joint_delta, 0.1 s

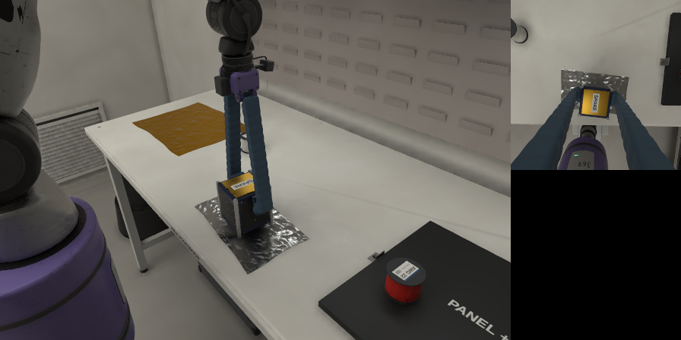R joints 8 20 135 0 24 -2, 485 -62 95, 0 0 -100, -10 -99 0, 105. Torso joints 194. Camera 64 -709 626, 48 70 -52, 80 -60 -6

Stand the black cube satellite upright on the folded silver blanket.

R500510503501489499534
